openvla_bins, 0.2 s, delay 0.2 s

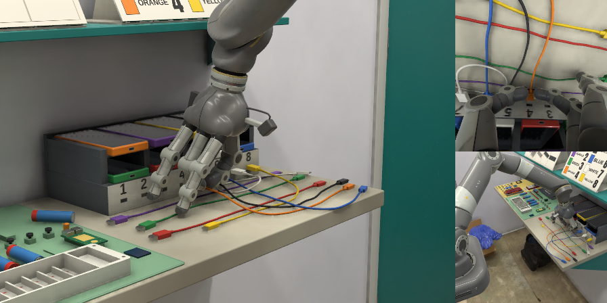R -40 60 1247, -22 94 28, -57 11 -82, 8, tips 0 -17 159, 30 95 176, 0 14 160, -30 94 176. Camera 352, -1 -98 -22

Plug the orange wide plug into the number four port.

126 127 130 130 130 127 0 128 128 128 128 128 128 128 128 128 128 128 128
